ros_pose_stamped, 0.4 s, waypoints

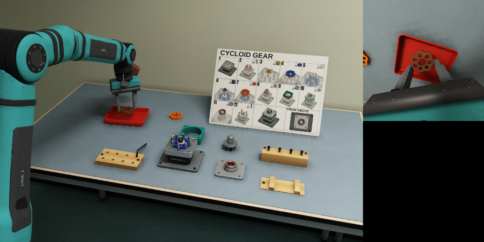R 793 -131 58, 0 0 -100, -48 88 0, 54. Camera -499 -557 749, 86 14 -49, 15 -99 -1
pose: {position: {x: 0.7933, y: -0.1310, z: 0.0575}, orientation: {x: 0.247, y: -0.969, z: -0.002, w: 0.002}}
gripper: {position: 0.0544}

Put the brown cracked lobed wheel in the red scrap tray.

pose: {position: {x: 0.7998, y: -0.1248, z: 0.0218}, orientation: {x: 0.238, y: -0.971, z: 0.002, w: 0.001}}
gripper: {position: 0.0447}
